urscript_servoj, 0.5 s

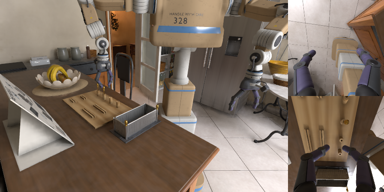R joints 64 97 -110 124 -47 -21 -25, 135 -486 140, 0 0 -100, -68 73 0, 34, tips 0 -25 146, 0 25 146. L joints 81 20 -112 81 -64 -6 -110, 398 203 131, 0 0 -100, 13 -99 0, 113, tips 0 65 146, 0 -65 147. Torso joints 699. Base. Camera 1036 -315 481, -91 6 -42, 6 100 3
servoj([1.1129, 1.6978, -1.9249, 2.1561, -0.8253, -0.3599, -0.4427]) # right
rq_move(187) # right
set_thumb([0.000, -0.025, 0.146]) # right
set_index([0.000, 0.025, 0.146]) # right
servoj([1.4065, 0.3503, -1.9474, 1.4214, -1.1173, -0.0965, -1.9266]) # left
rq_move(27) # left
set_thumb([0.000, 0.065, 0.146]) # left
set_index([0.000, -0.065, 0.147]) # left
set_torso([0.699])
set_base([0.000, 0.000, 0.0000])

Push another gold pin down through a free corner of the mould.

servoj([1.0952, 1.8638, -2.1447, 2.1205, -0.5693, -0.3349, -0.7213]) # right
servoj([1.4066, 0.3469, -1.9482, 1.4135, -1.1173, -0.0926, -1.9304]) # left
set_index([0.000, -0.064, 0.147]) # left
set_base([0.000, 0.000, 0.0003])
